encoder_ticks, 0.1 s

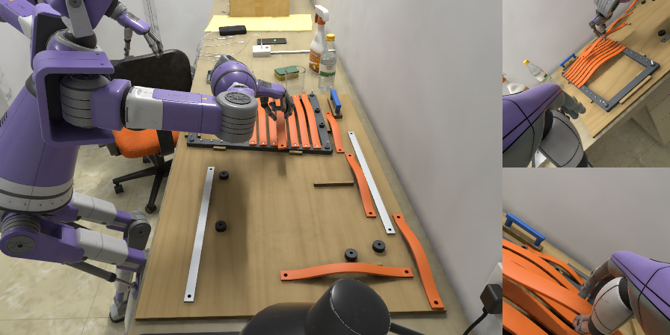R joints 109 27 -88 104 26 -101 99, 603 -96 881, 25 -14 -96, 85 -44 29, 20, tips 15 30 124, 23 64 125, 6 64 125, -10 37 62. L joints 100 125 -62 135 122 -53 -28, 303 356 986, 0 0 -100, -82 57 0, 96, tips 15 12 123, 21 -106 124, 4 -106 125, -13 -107 122. Torso joints 349. Base. Camera 76 -1004 1479, 33 72 -61, 90 -44 -3
3293,2357,1044,3229,2338,902,3174,20,15,30,124,23,64,125,6,64,125,-10,37,62,3180,3474,1341,3582,3437,1439,1727,96,15,12,123,21,-106,124,4,-106,125,-13,-107,122,349,0,0,2048

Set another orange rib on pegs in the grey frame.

3291,2344,1043,3234,2334,889,3181,5,16,42,121,23,59,124,6,58,123,-10,37,62,3181,3475,1341,3582,3437,1439,1727,96,15,12,123,21,-106,124,4,-106,125,-13,-107,122,349,0,0,2048
